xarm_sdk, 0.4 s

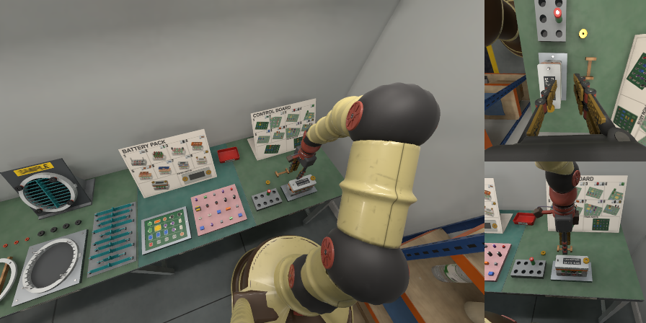R 496 -117 144, 0 0 -100, 94 33 0, 38. Base. Camera 48 187 941, 55 -3 -83, -5 -100 0
arm.set_servo_cartesian([496.0, -116.9, 144.2, -179.9, -0.3, 109.5])
arm.set_gripper_position(246)
base.move(0.0, 0.0, 0.0)

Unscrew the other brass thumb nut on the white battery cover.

arm.set_servo_cartesian([493.0, -134.1, 145.2, -179.7, 0.1, 91.3])
base.move(0.1, 0.1, 0.0)
